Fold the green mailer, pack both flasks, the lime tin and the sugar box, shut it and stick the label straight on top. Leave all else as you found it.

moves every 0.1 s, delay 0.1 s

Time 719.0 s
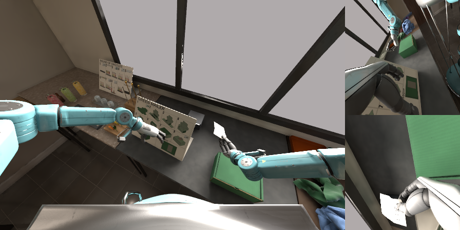C548 R569646327484504599502600497000t515540624i520550624m505549625e619567267 L470642323500600500400500495083t515502624i521405626m504404625e395558290 E500549

R515499468494499495500
R515500469494499495500
R515500469495500495500e513493476
R515498468495500495500
R514497466495500495500
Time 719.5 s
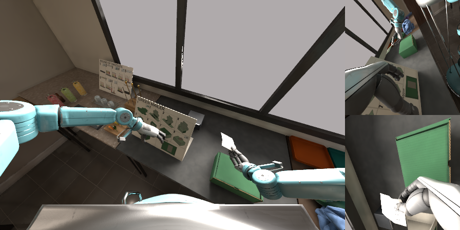C548 R577646312484514598511599487000t515540624i520550624m505549625e624564257 L470642323500600500400500495083t515502624i521405626m504404625e395559290 E500549

R513498466494500495500
R513500466494499496500e509491477
R515500468495499496500
R516500469495500495500
R515500470494500495500
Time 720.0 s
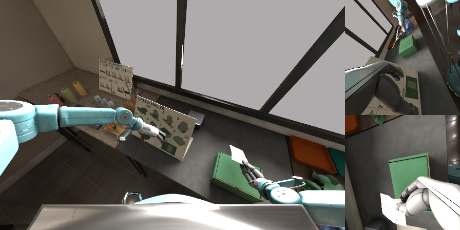C548 R584646294485526596520595478000t515540624i520550624m505549625e630558245 L470642323500600500400500495083t515502624i521405626m504404625e395558290 E500549

R513500470494500495500
R512499469494500495500
R511499471495500495500
R506499481
hold
